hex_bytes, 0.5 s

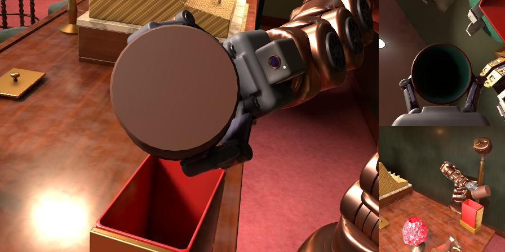R 3 136 290, -59 -11 -80, 48 74 -46, 82. Camera 470, 5 47 88, 99 -11 0

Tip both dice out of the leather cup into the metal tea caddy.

7FE7FC80480980280252C
